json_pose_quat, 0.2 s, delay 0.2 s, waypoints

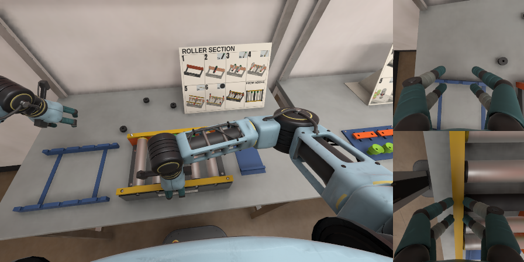R 290 41 93, 1 -1 -100, 100 1 1, 12, tips 19 -15 130, 19 14 130, -19 14 130, -19 -14 130. L 540 427 172, 42 17 -89, 4 -98 -17, 46, tips 18 31 131, 19 -31 131, -19 -31 131, -19 31 131. Base. Camera 126 -6 613, 58 -7 -81, -11 -99 0
{"right": {"position": [0.290, 0.041, 0.093], "rotation": [0.007, 0.705, 0.709, 0.002], "gripper": 0.012, "thumb": [0.019, -0.015, 0.130], "index": [0.019, 0.014, 0.130], "middle": [-0.019, 0.014, 0.130], "ring": [-0.019, -0.014, 0.130]}, "left": {"position": [0.540, 0.427, 0.172], "rotation": [0.089, -0.972, 0.001, -0.217], "gripper": 0.046, "thumb": [0.018, 0.031, 0.131], "index": [0.019, -0.031, 0.131], "middle": [-0.019, -0.031, 0.131], "ring": [-0.019, 0.031, 0.131]}, "base": [0.000, 0.000, 0.000]}

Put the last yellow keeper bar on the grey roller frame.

{"right": {"position": [0.290, 0.041, 0.087], "rotation": [0.004, 0.707, 0.708, -0.001], "gripper": 0.001, "thumb": [0.019, 0.006, 0.119], "index": [0.019, -0.019, 0.110], "middle": [-0.019, -0.019, 0.110], "ring": [-0.019, 0.019, 0.110]}, "left": {"rotation": [0.088, -0.973, -0.001, -0.215], "gripper": 0.045, "index": [0.019, -0.030, 0.131]}, "base": [0.000, 0.001, -0.001]}
